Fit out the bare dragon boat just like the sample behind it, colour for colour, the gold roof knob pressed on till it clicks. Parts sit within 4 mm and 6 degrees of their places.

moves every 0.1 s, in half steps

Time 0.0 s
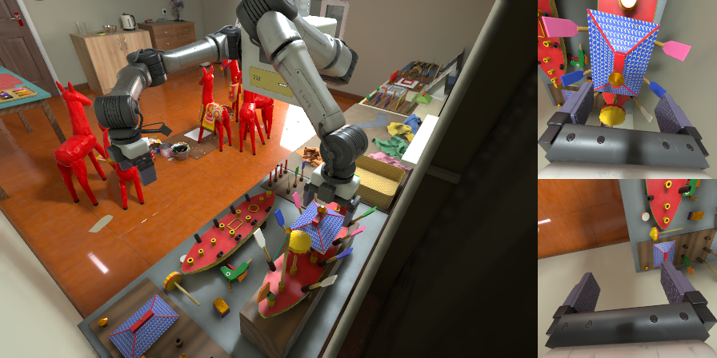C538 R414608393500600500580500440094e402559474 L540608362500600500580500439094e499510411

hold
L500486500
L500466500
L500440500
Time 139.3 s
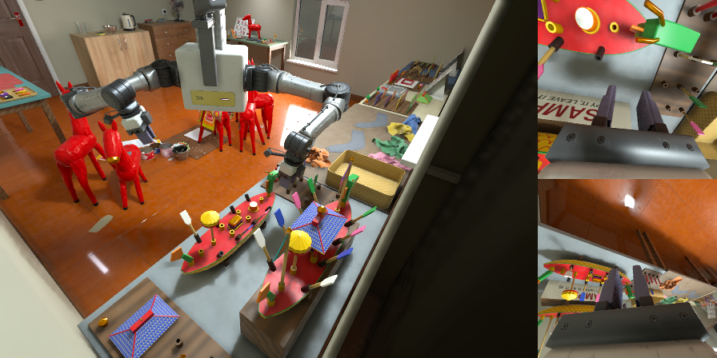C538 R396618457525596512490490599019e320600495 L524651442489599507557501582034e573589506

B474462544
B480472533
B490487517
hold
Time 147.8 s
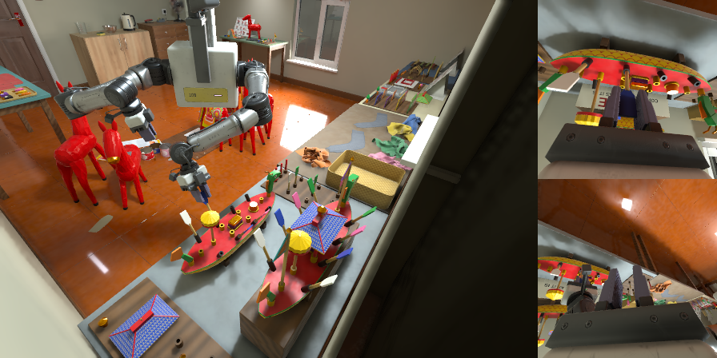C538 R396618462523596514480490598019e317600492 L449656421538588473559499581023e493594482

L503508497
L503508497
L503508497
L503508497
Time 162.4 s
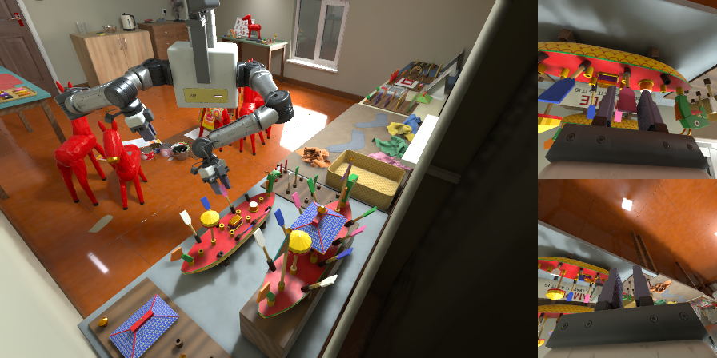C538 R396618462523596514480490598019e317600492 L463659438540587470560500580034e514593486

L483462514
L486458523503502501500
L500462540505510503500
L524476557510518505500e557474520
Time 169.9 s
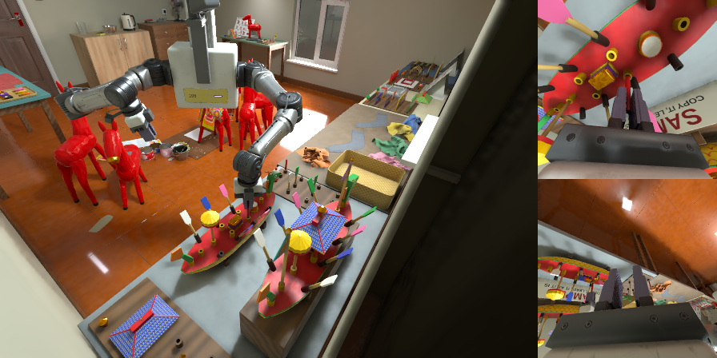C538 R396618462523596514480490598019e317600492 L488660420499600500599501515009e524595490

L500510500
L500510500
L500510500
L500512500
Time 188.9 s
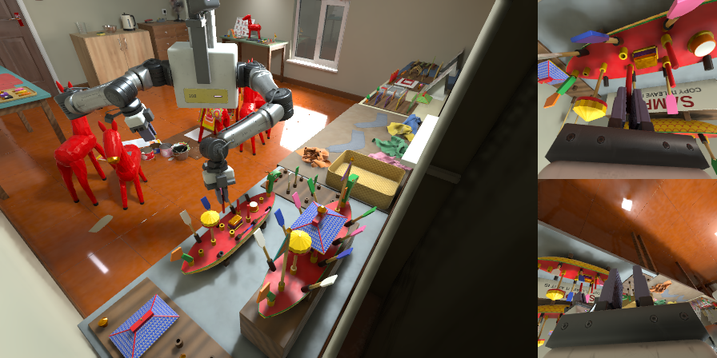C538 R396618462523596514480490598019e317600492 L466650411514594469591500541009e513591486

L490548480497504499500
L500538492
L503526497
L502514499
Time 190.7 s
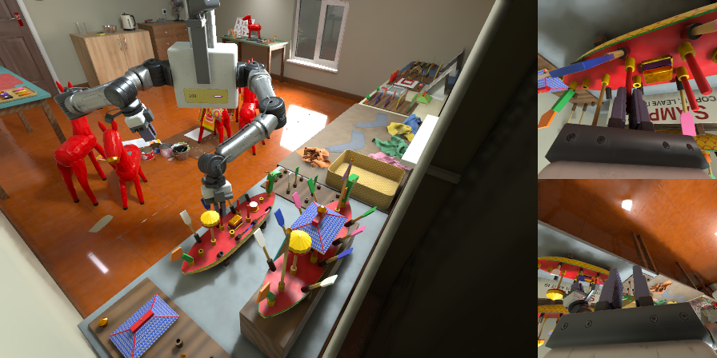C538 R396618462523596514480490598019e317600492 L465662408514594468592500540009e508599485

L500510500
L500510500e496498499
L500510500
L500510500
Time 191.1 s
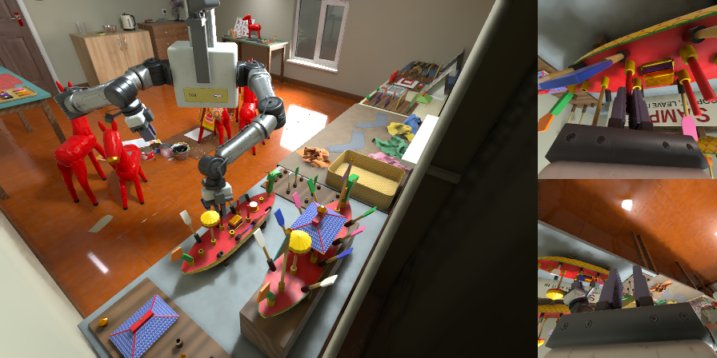C538 R396618462523596514480490598019e316600492 L465664408514594468592500540009e507599485

L501512502
L501510502
L500510500
hold
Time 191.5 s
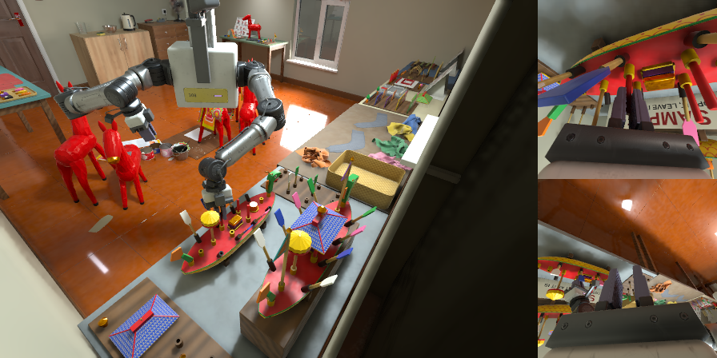C538 R396618462523596514480490598019e316600492 L465666408514594468592500540009e507600485

hold
L500502500501500502518
hold
hold
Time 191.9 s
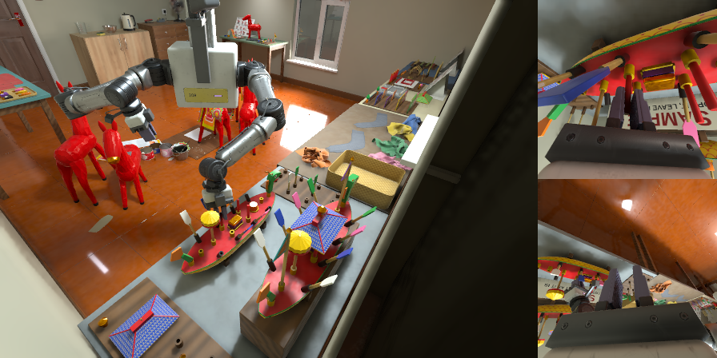C538 R396618462523596514480490598019e316600492 L465667408513594469592501540017e507601485

hold
L500498500
hold
L500498500
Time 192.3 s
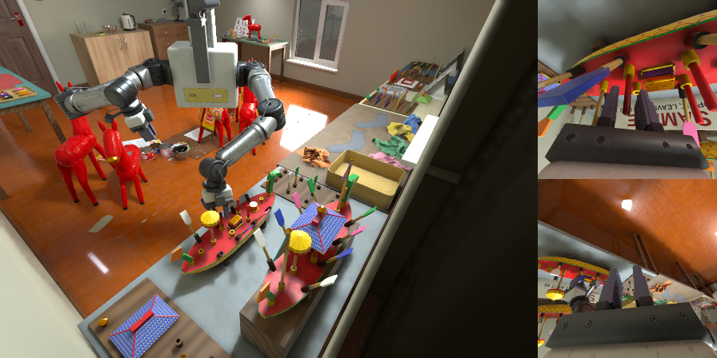C538 R396618462523596514480490598019e316600492 L465666408513594468592501540027e507601485

L499492503
L498480507
L497468511
L494460514
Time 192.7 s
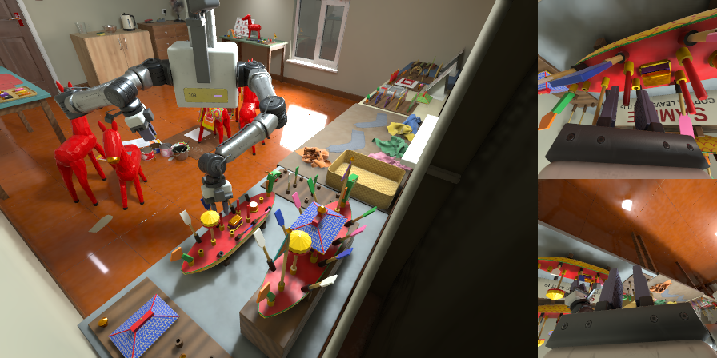C538 R396618462523596514480490598019e316600492 L464662410513594468592501540027e509598485

L500454527500506500500
L510454545500512500500
L529468566500518500500e579464524
L546488582500520500500
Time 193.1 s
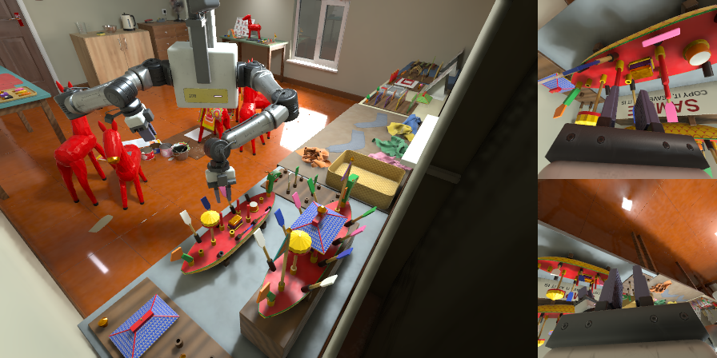C538 R396618462523596514480490598019e316600492 L468653421510594466595501531027e520592488

L555500590502522499500
L554504592502522499500
L551506591502522499500
L553510590502522499500e582496556
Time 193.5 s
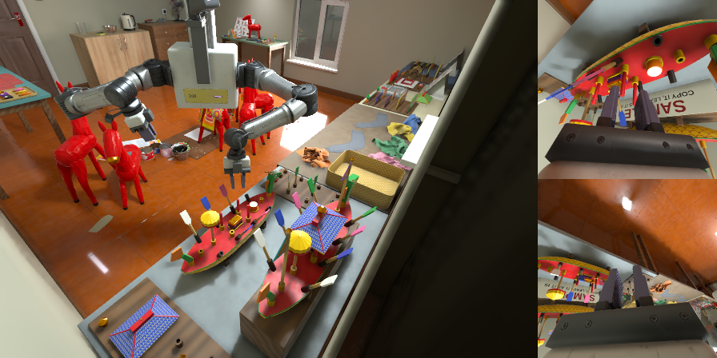C538 R396618462523596514480490598019e317600492 L478654440505594465599500515027e540590499

L553512590502522499500e578492564
L553516590502524499500e575498565
L553518590502524499500e574508571
L553518590502522499500e569508575
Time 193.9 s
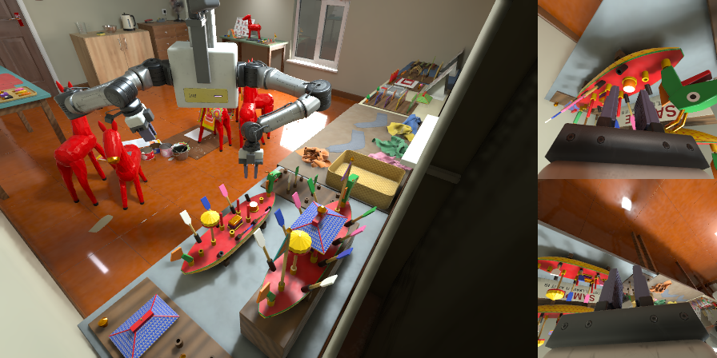C538 R396618462523596514480490598019e316600492 L490657459499594465600500498027e556590513

L553520588500522500500e567504580
L553524588500522500500
L550528587502522499500
L550532587502522499500
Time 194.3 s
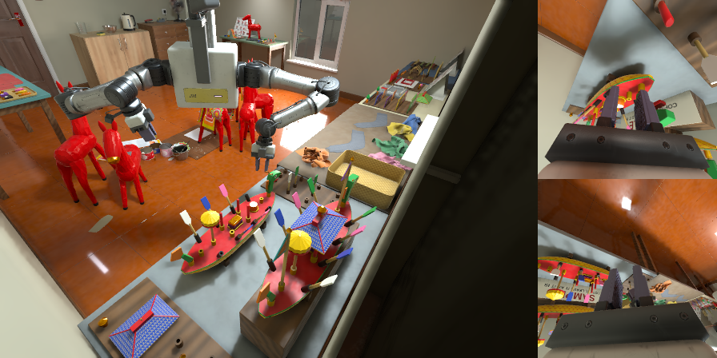C538 R396618462523596514480490598019e317600492 L499661476495594466599500484027e568592530

L549536585502522499500
L549538583500522500500
L540546567500520500500
L526554544500518500500
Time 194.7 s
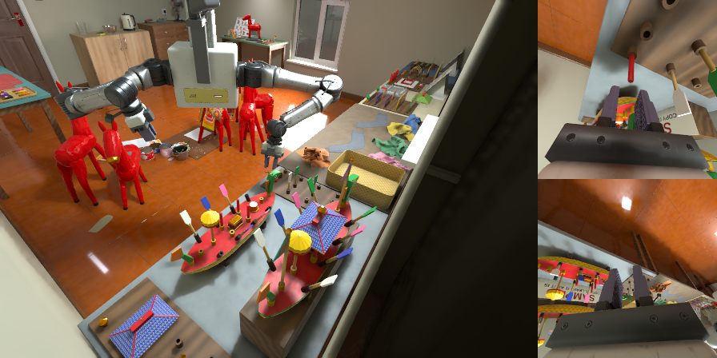C538 R396618463523596514480490598019e316600492 L509671494489594467594500467027e576595550

L511558515502512499500
L500556494e491510471
L496544487
L496526489
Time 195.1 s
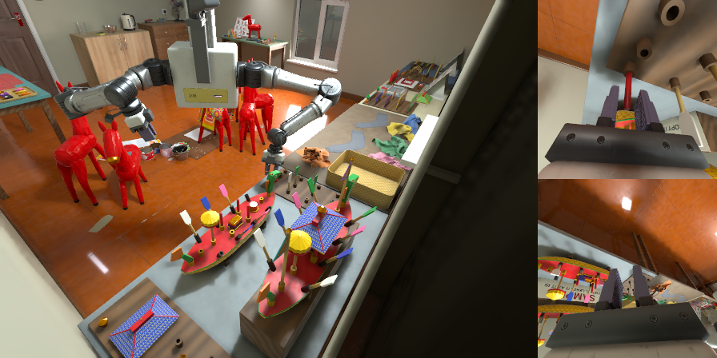C538 R396618462523596514480490598019e316600492 L510682493488594468593500463027e575598547

L499512496
hold
hold
L500500500500500500473
hold
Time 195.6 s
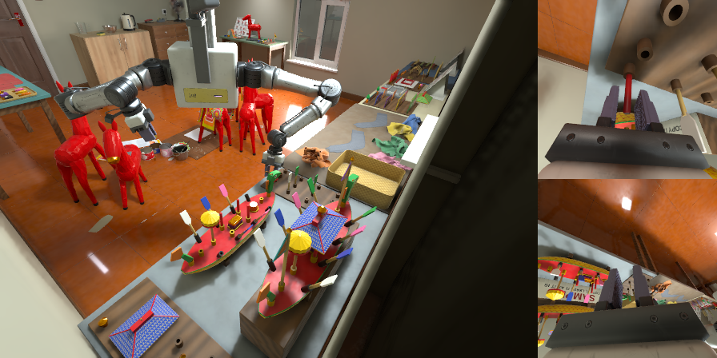C538 R396618462523596514480490598019e317600492 L509682493488594468593500463027e575598546

L500500500
hold
hold
hold
hold
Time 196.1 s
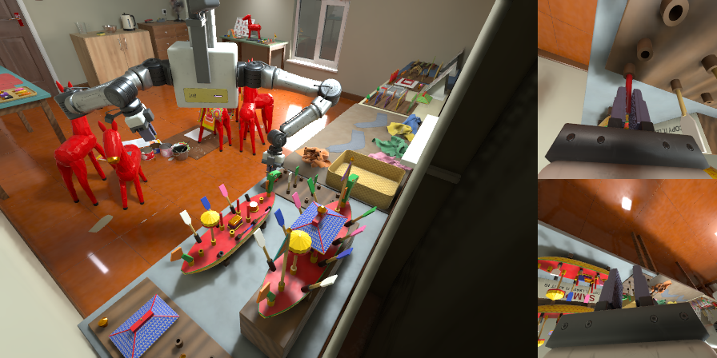C538 R396618462523596514480490598019e317600492 L509682493488594468593500464009e575598546

L500490500
L500478500
L500464500
L499454498
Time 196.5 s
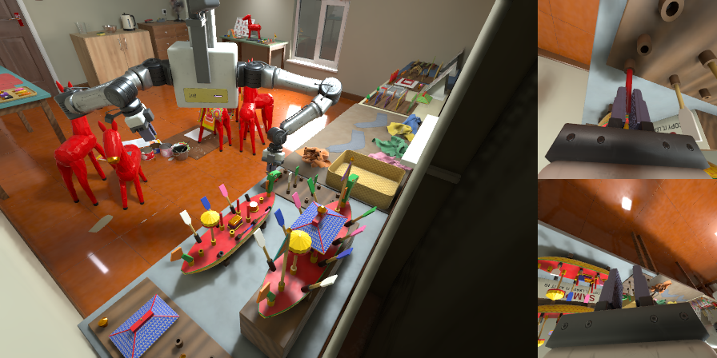C538 R396618462523596514480490598019e316600492 L509679493488594468593500463009e576597548

L497440490
L491430478
L482426455
L474430435
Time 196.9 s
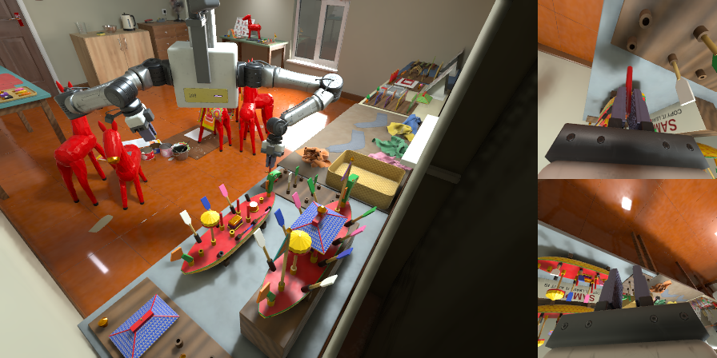C538 R396618463523596514480490598019e316600492 L508664488488594468593500464009e576593548

Re500498500 L470432423e477466438
L469434422e471460434
L468440418
L465448414
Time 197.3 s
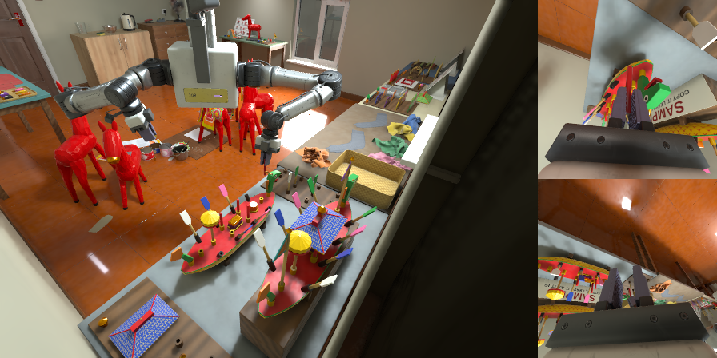C538 R396618462523596514480490598019e316600492 L501650472488594469593500463009e570585534

L463460409498500501500
L462472405
L462484403e446486429
L461492401e440488429
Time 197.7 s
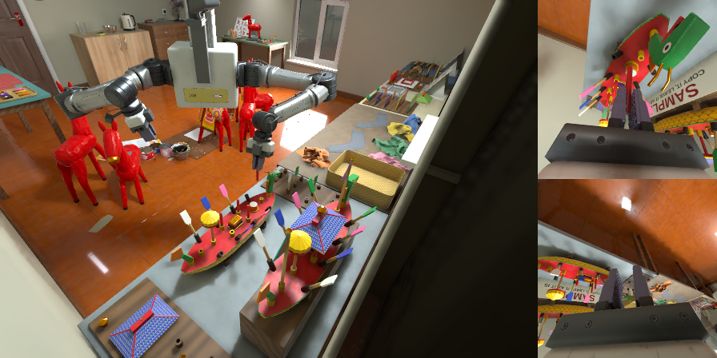C538 R396618462523596514480490598019e316600492 L494644452488594468593500463009e560582518

L460498399
L461504401
L461510401
L462516403
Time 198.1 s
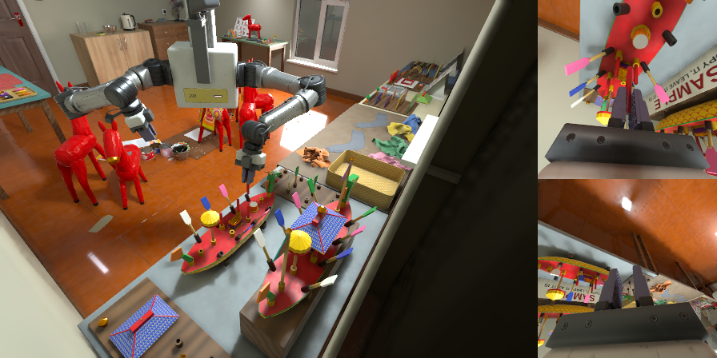C538 R396618462523596514480490598019e316600492 L485644430488594468593500463009e545583503

L462520403e417518440
L463524402
L466526410
L469530422
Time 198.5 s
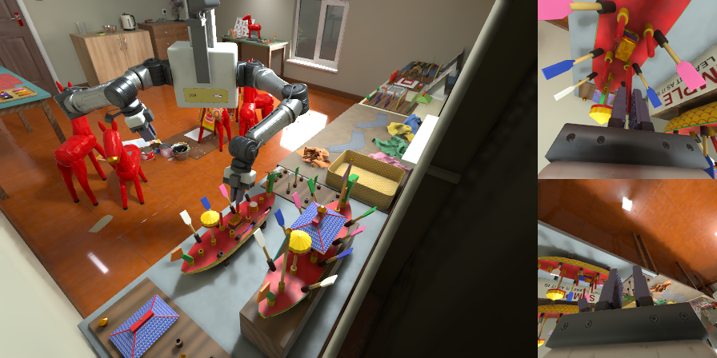C538 R396618462523596514480490598019e316600492 L477649410487594469593500463009e527588491

L478534442
L489542466
L497540484
L503530495
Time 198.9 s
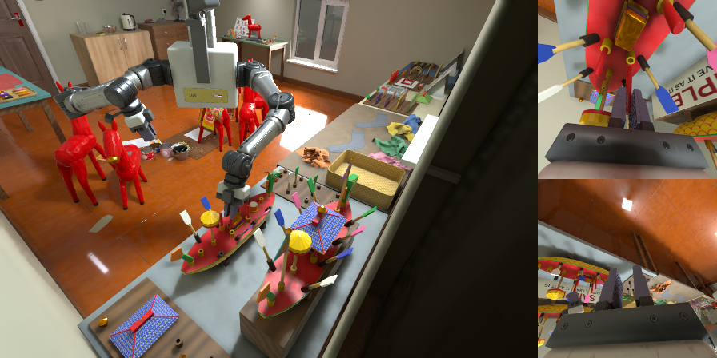C538 R396618462523596514480490598019e316600492 L474656401488594468593500463009e516595487

L502518499500500500500
L502512499
hold
L501504502
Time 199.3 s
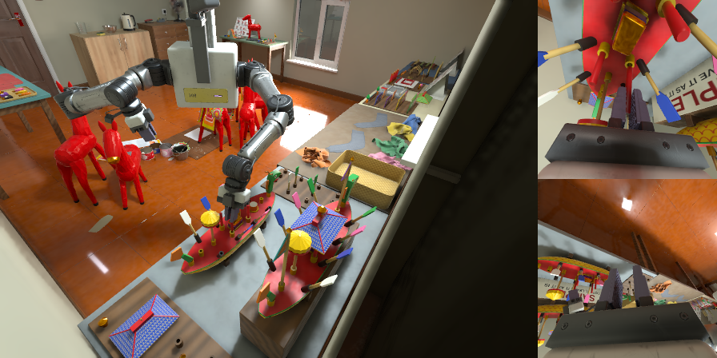C538 R396618462523596514480490598019e316600492 L474659401487594468593500463009e516597487

hold
hold
hold
hold
L499502498499500503500
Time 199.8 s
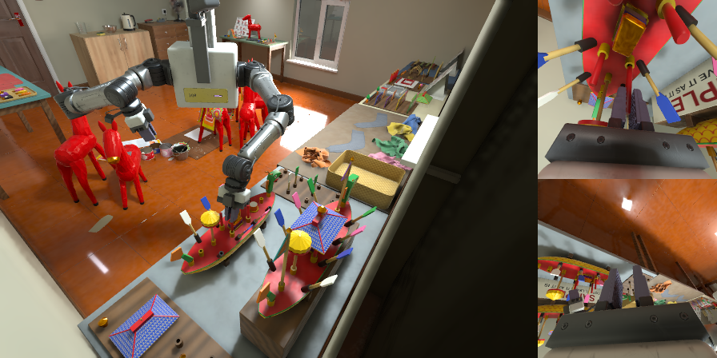C538 R396618462523596514480490598019e316600492 L474659401487594468593500463009e516597487

L499506498
L499510498
L500510500
L500510500
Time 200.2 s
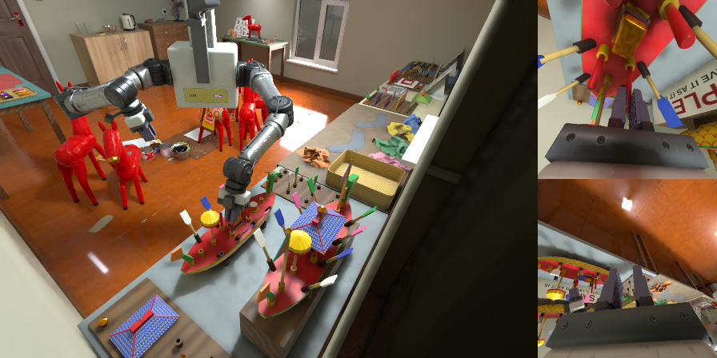C538 R396618462523596514480490598019e316600492 L474661401486594468593501463009e516599487

L500510500
L500510500e495500497
L500510500e498500501
L500510500e498502501
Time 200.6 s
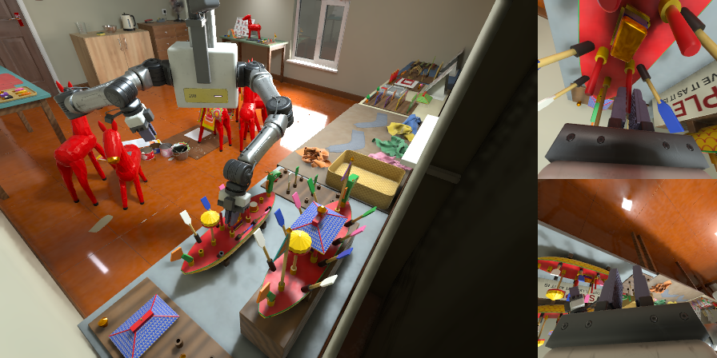C538 R396618462523596514480490598019e316600492 L474663401486594468593501463009e515599487

L500510500
L500510500
L500512500
L500512500
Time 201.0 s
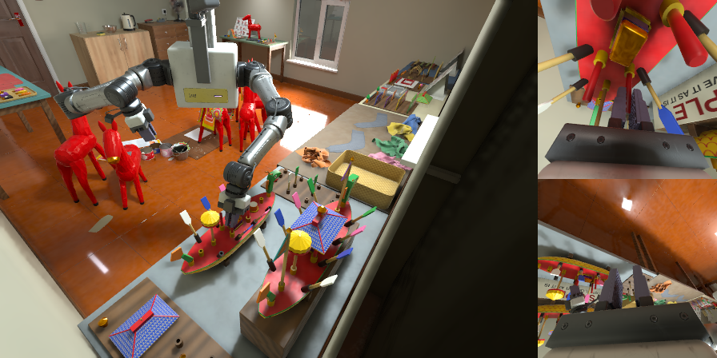C538 R396618462523596514480490598019e316600492 L474666401486594468593501463009e515600487

L500508500
L500504500
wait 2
L500502500500500500532
hold
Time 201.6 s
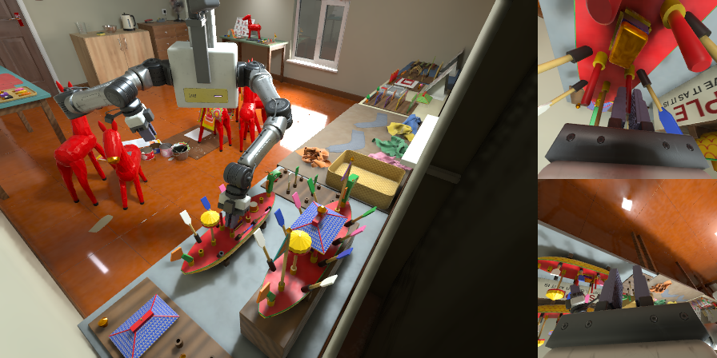C538 R396618462523596514480490598019e316600492 L474666401486594468593501464009e514601487

hold
hold
hold
hold
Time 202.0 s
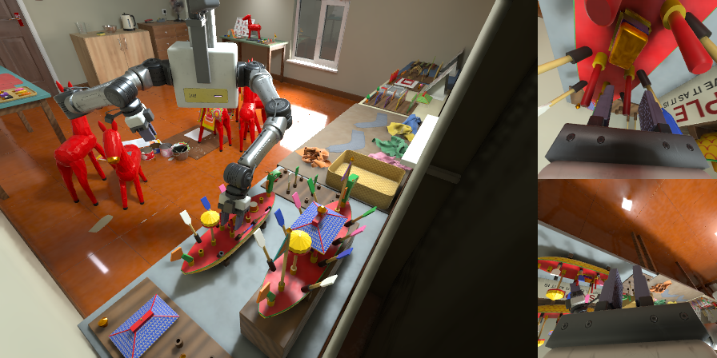C538 R396618462523596514480490598019e316600492 L474667401486594468593501464041e514601487

hold
hold
L501496502
L502486506
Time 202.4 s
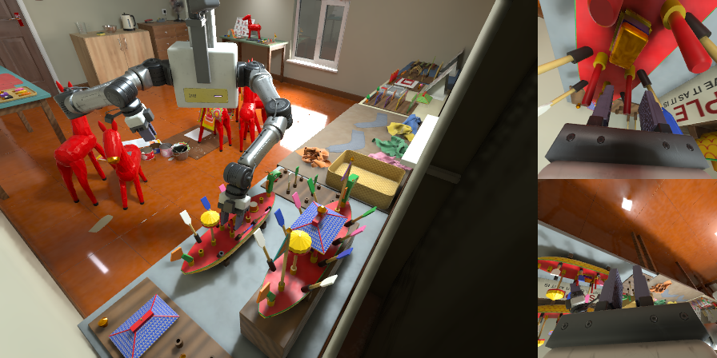C538 R396618462523596514480490598019e316600492 L474666401486594468593501463041e515601487

L505474509
L506462513
L512456519500496500500
L527450532500486500500
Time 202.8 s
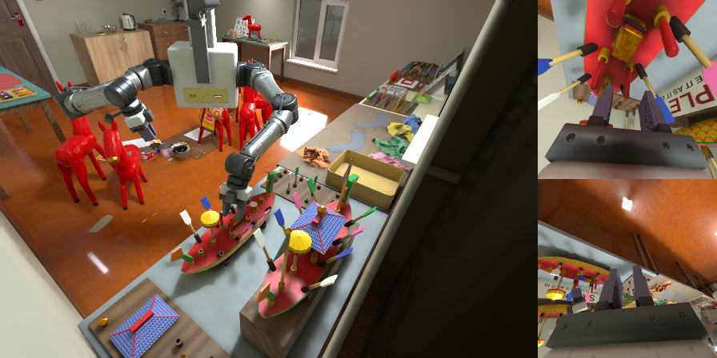C538 R396618462523596514480490598019e316600492 L475659404487594467593501465041e520596488

L545454545500476500500e567452525
L566466559500470500500e581454540
L580480567502468499500e586466549
L585486572503466501500e586474555
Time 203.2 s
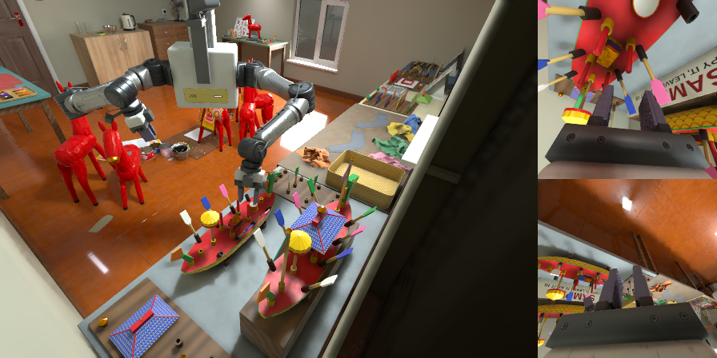C538 R396618462523596514480490598019e316600492 L488651416494593465599500484041e536587496

L585486572503466501500e581476559
L585486572500466500500e576476562
L587486571502466499500
L587486571502466499500
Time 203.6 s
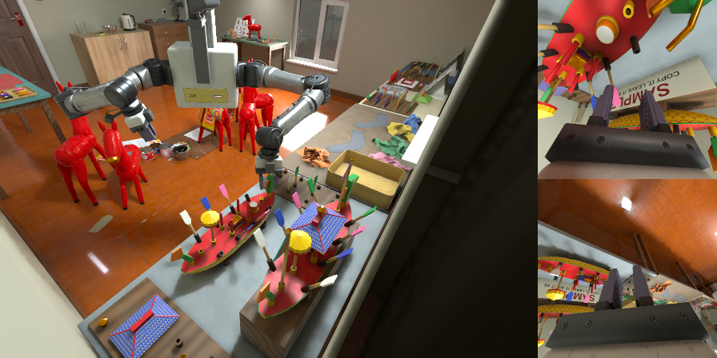C538 R396618462523596514480490598019e316600492 L508648433503594465599501512041e552582510

L586488574502466499500
L582490575502466499500
L577496581502466499500
L566506586500466500500
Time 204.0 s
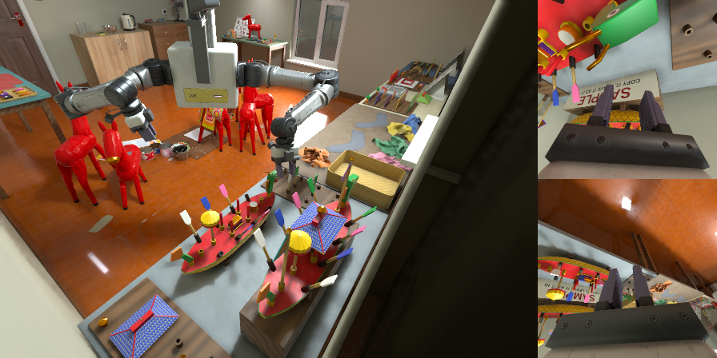C538 R396618462523596514480490598019e316600492 L523646447511594467594501533041e565582526

L556516594500466500500e545510578
L545526597502466499500e537510572
L533534601502466499500e532516570
L525540601502466499500e530522570
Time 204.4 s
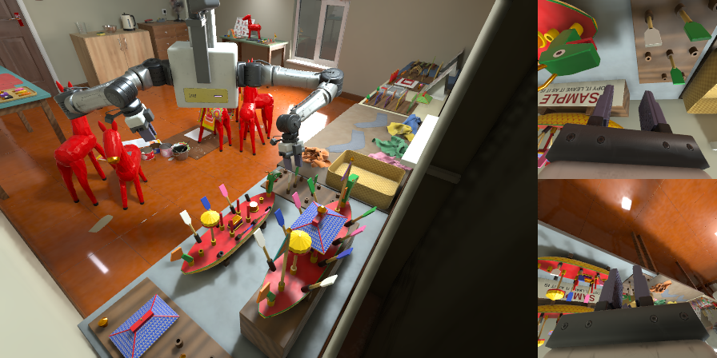C538 R396618462523596514480490598019e316600492 L533652471520594471582500558041e574585542

L521540600502468499500e525524566
L519542601502468499500e520522565
L520546592501468502500
L522554571501470502500
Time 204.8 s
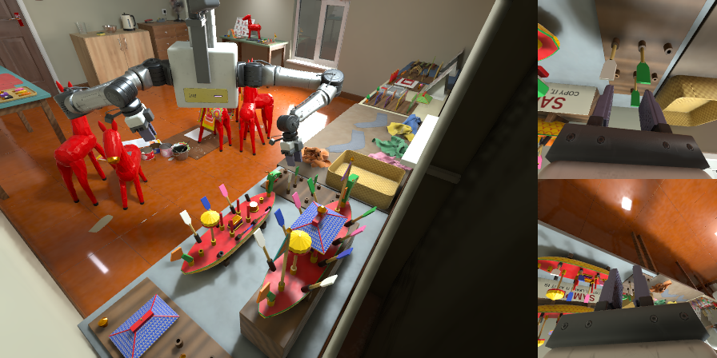C538 R396618462523596514480490598019e316600492 L537660489525594476568501573041e578590556

L520556544502476499500
L515550514
L511542496500496500500
L510534493
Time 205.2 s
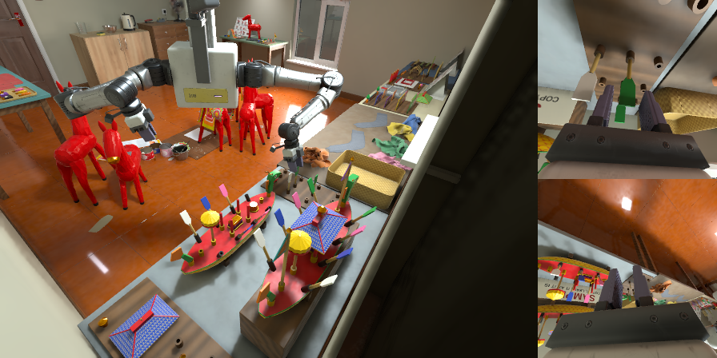C538 R396618462523596514480490598019e316600492 L540671494527594480559500581041e578593558

L508526493
L506520494
L503514497
hold
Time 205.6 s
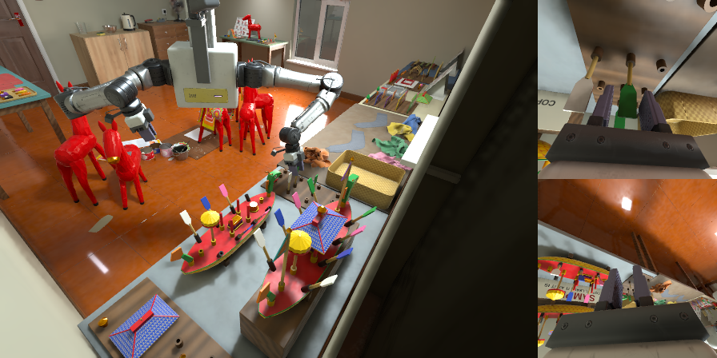C538 R396618462523596514480490598019e316600492 L541675493527594480559500581041e578594556

hold
hold
L502500499500500500460
hold
L500500500
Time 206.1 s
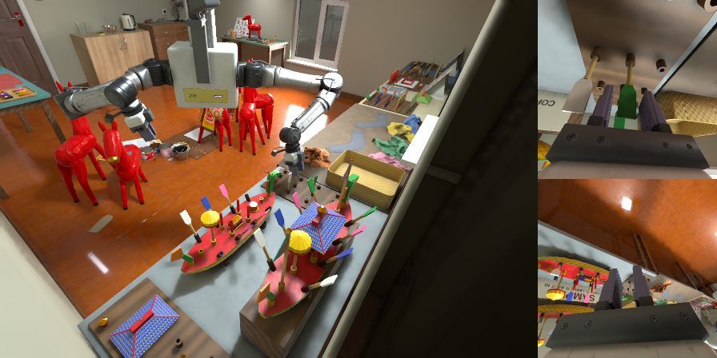C538 R396618462523596514480490598019e316600492 L542675493527594480559500581041e578594556

hold
hold
hold
hold
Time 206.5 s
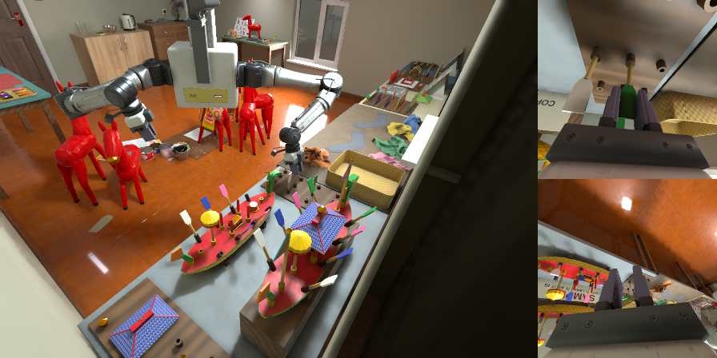C538 R396618462523596514480490598019e316600492 L541675493527594480559500581024e578594556

hold
L500496500
L500484500
L500470500
L500458500
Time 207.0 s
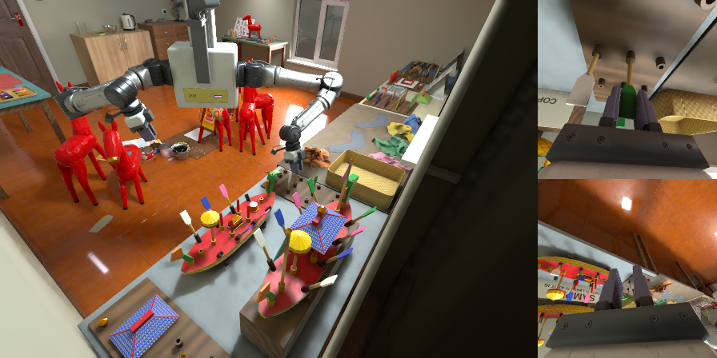C538 R396618462523596514480490598019e316600492 L541672493527594480559500581023e578593557

L496448499503500501500
L485436498504500505500
L467430494507500508500
Re500502500 L447432483510500512500e493474463
